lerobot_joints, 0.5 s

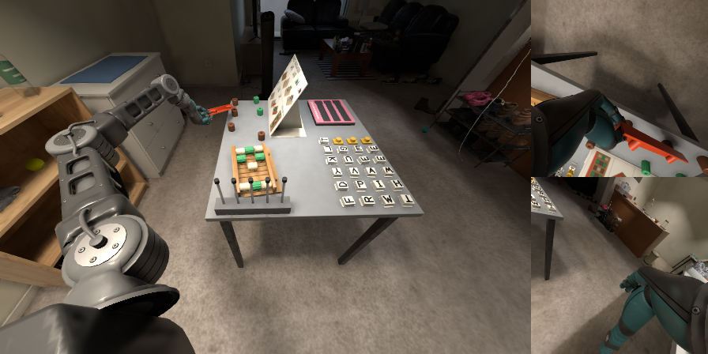R joints 22 114 -15 133 88 -52 43, 433 -365 163, 0 0 -100, 100 0 0, 96, tips 15 -12 123, 21 106 124, 4 106 125, -13 107 122. L joints 89 110 -87 63 113 -66 168, 310 889 118, 82 43 -37, 16 45 88, 0, tips 15 -39 123, 24 -53 126, 6 -54 125, -11 -43 55. Torso joints 226. Base. Head 63 49. Camera 196 70 558, 30 59 -75, 89 -45 0
{"right_j1.pos": 22.1, "right_j2.pos": 114.2, "right_j3.pos": -14.7, "right_j4.pos": 132.6, "right_j5.pos": 88.1, "right_j6.pos": -52.0, "right_j7.pos": 43.2, "right_grip.pos": 100, "right_thumb_x.pos": 14.9, "right_thumb_y.pos": -12.0, "right_thumb_z.pos": 123.1, "right_index_x.pos": 21.1, "right_index_y.pos": 105.6, "right_index_z.pos": 124.2, "right_middle_x.pos": 3.9, "right_middle_y.pos": 106.2, "right_middle_z.pos": 125.3, "right_ring_x.pos": -12.5, "right_ring_y.pos": 106.7, "right_ring_z.pos": 121.6, "left_j1.pos": 88.7, "left_j2.pos": 110.3, "left_j3.pos": -86.6, "left_j4.pos": 63.5, "left_j5.pos": 112.8, "left_j6.pos": -65.9, "left_j7.pos": 168.2, "left_grip.pos": 0, "left_thumb_x.pos": 15.4, "left_thumb_y.pos": -39.2, "left_thumb_z.pos": 123.4, "left_index_x.pos": 24.3, "left_index_y.pos": -52.6, "left_index_z.pos": 125.7, "left_middle_x.pos": 6.5, "left_middle_y.pos": -53.7, "left_middle_z.pos": 125.0, "left_ring_x.pos": -10.7, "left_ring_y.pos": -42.8, "left_ring_z.pos": 55.5, "t1.pos": 226.0, "forward.pos": 0.0, "left.pos": 0.0, "turn_left.pos": 0.0, "pan.pos": 63.0, "tilt.pos": 48.7}

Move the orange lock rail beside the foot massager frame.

{"right_j1.pos": 22.1, "right_j2.pos": 114.2, "right_j3.pos": -14.6, "right_j4.pos": 132.5, "right_j5.pos": 88.2, "right_j6.pos": -52.1, "right_j7.pos": 43.2, "right_grip.pos": 100, "right_thumb_x.pos": 14.9, "right_thumb_y.pos": -11.9, "right_thumb_z.pos": 123.1, "right_index_x.pos": 21.1, "right_index_y.pos": 105.6, "right_index_z.pos": 124.2, "right_middle_x.pos": 3.9, "right_middle_y.pos": 106.2, "right_middle_z.pos": 125.3, "right_ring_x.pos": -12.6, "right_ring_y.pos": 106.7, "right_ring_z.pos": 121.6, "left_j1.pos": 91.0, "left_j2.pos": 117.2, "left_j3.pos": -87.4, "left_j4.pos": 72.2, "left_j5.pos": 113.7, "left_j6.pos": -67.9, "left_j7.pos": 167.6, "left_grip.pos": 0, "left_thumb_x.pos": 21.9, "left_thumb_y.pos": -75.0, "left_thumb_z.pos": 102.9, "left_index_x.pos": 18.8, "left_index_y.pos": -33.8, "left_index_z.pos": 115.8, "left_middle_x.pos": 4.7, "left_middle_y.pos": -36.6, "left_middle_z.pos": 114.9, "left_ring_x.pos": -10.7, "left_ring_y.pos": -42.8, "left_ring_z.pos": 55.4, "t1.pos": 225.3, "forward.pos": 0.0, "left.pos": 0.0, "turn_left.pos": 0.0, "pan.pos": 62.9, "tilt.pos": 48.7}
